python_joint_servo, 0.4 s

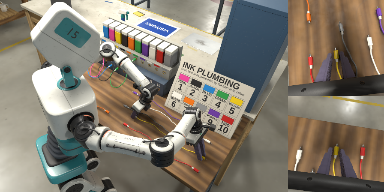R joints 107 54 -118 88 -101 81 -77, 536 -443 17, 13 -35 -93, -93 -36 0, 23. L joints 109 -16 -117 70 -57 90 6, 383 -42 19, -14 35 -93, 93 36 0, 24. Torso joints 327. Base. Camera -101 -869 1071, 40 61 -69, 85 -52 3
right.servo_j([1.874, 0.950, -2.057, 1.542, -1.768, 1.420, -1.336])
right.gripper.move(0.023)
left.servo_j([1.907, -0.280, -2.041, 1.218, -0.992, 1.572, 0.101])
left.gripper.move(0.024)
torso.move(0.327)
base.move(0.000, 0.000, 0.000)

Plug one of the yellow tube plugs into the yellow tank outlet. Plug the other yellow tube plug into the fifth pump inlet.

right.gripper.move(0.000)
left.gripper.move(0.002)
